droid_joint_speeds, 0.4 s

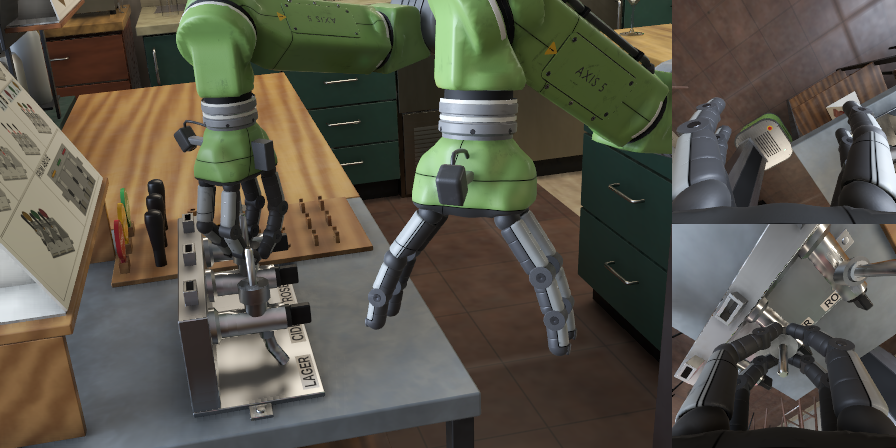R joints -25 31 31 41 134 128 -64, 585 43 121, 0 0 -100, -73 -69 0, 3, tips 20 -8 145, 18 10 146, -18 8 145, -18 -10 145. L joints 21 -24 63 86 108 154 -123, 422 360 169, 11 16 -98, 84 -54 0, 126, tips 18 74 147, 18 -74 147, -18 -74 147, -18 74 147. Torso joints 810. Base. Camera 607 924 501, -13 -92 -38, -98 17 -7

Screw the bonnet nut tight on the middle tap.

[0.00, 0.08, -0.25, 0.23, -0.07, 0.12, 1.91, 0.98, 0.000, -0.011, 0.005, 0.000, 0.019, 0.008, 0.000, 0.017, 0.006, 0.000, -0.019, 0.008, 0.00, -0.01, 0.00, 0.00, 0.00, 0.00, 0.00, 0.00, 0.000, 0.000, 0.000, 0.000, 0.000, 0.000, 0.000, 0.000, 0.000, 0.000, 0.000, 0.000, 0.000, 0.000, 0.000, 0.000]
